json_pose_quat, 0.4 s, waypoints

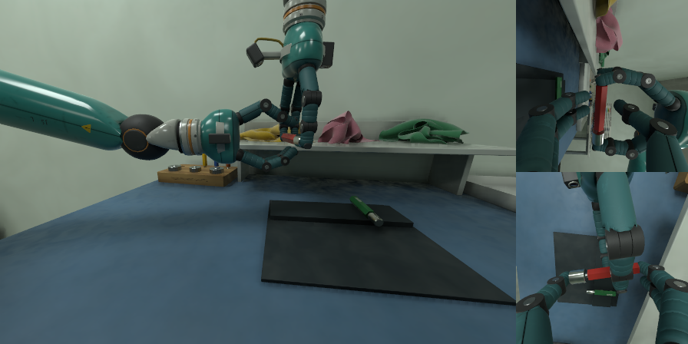R 484 99 1008, 0 0 -100, 89 45 0, 95, tips 0 -52 147, 12 56 147, -12 64 147. L 497 118 1003, 53 -85 0, 0 0 100, 34, tips 0 26 145, 12 -25 146, -12 -25 146. Base. Head 24 14. Camera 188 38 1018, 88 40 -25, 41 -91 0
{"right": {"position": [0.484, 0.099, 1.008], "rotation": [0.000, -0.526, -0.851, -0.002], "gripper": 0.095, "thumb": [0.000, -0.052, 0.147], "index": [0.012, 0.056, 0.147], "middle": [-0.012, 0.064, 0.147]}, "left": {"position": [0.497, 0.118, 1.003], "rotation": [0.679, 0.680, 0.197, 0.196], "gripper": 0.034, "thumb": [0.000, 0.026, 0.145], "index": [0.012, -0.025, 0.146], "middle": [-0.012, -0.025, 0.146]}, "base": [0.000, 0.000, 0.000], "head": [0.420, 0.248]}

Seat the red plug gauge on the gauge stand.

{"right": {"gripper": 0.080, "thumb": [0.000, -0.044, 0.148], "index": [0.012, 0.047, 0.148]}, "left": {"position": [0.497, 0.119, 1.002], "gripper": 0.020, "thumb": [0.000, 0.018, 0.145], "index": [0.012, -0.018, 0.146], "middle": [-0.012, -0.016, 0.146]}}
